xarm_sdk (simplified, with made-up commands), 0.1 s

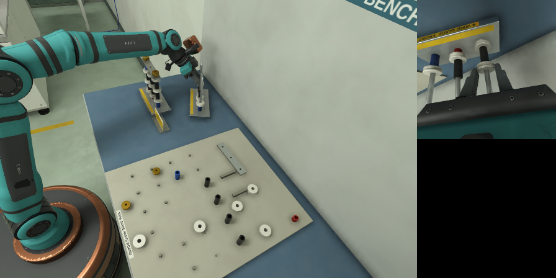R 891 5 90, 49 -38 -78, 61 79 0, 35. Base. Camera 304 -654 701, 48 45 -75, 76 -64 10
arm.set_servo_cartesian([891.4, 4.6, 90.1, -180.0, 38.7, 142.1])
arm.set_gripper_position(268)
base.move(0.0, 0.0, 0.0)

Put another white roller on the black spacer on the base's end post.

arm.set_servo_cartesian([891.5, 4.3, 88.7, -180.0, 38.7, 142.1])
arm.set_gripper_position(384)
base.move(-0.1, -0.2, 0.0)
